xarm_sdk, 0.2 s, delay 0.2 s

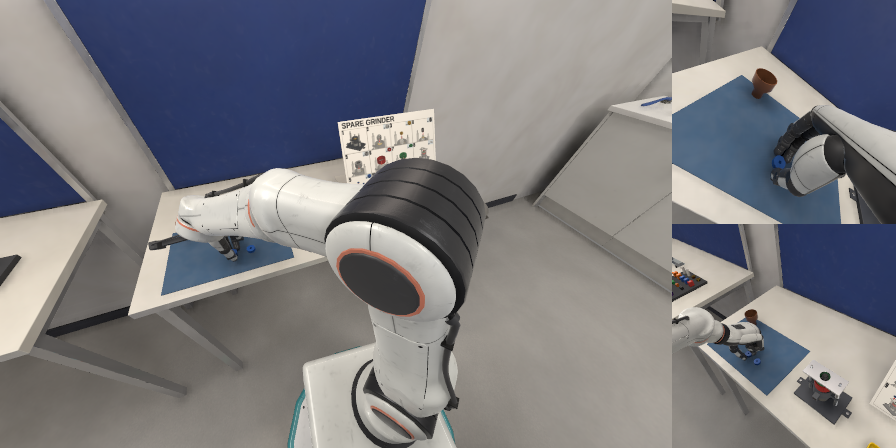R 523 346 25, 0 0 -100, 99 10 0, 19, tips 21 44 177, 34 86 178, 9 83 179, -14 57 94, -30 56 84. Camera 19 138 592, 68 -17 -72, -25 -97 0
arm.set_servo_cartesian([522.7, 346.3, 25.0, -179.9, 0.0, 96.0])
arm.set_gripper_position(120)
arm.move_thumb(21.3, 44.2, 177.3)
arm.move_index(33.9, 86.3, 178.1)
arm.move_middle(9.4, 83.4, 178.5)
arm.move_ring(-14.0, 57.2, 93.6)
arm.move_little(-30.0, 55.5, 84.3)

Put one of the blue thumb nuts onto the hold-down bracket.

arm.set_servo_cartesian([522.6, 346.3, 24.7, -179.9, 0.0, 96.0])
arm.set_gripper_position(9)
arm.move_thumb(23.1, 63.3, 172.4)
arm.move_index(32.4, 77.5, 175.6)
arm.move_middle(8.7, 77.9, 174.8)
arm.move_ring(-14.0, 57.5, 87.6)
arm.move_little(-29.1, 57.0, 78.6)
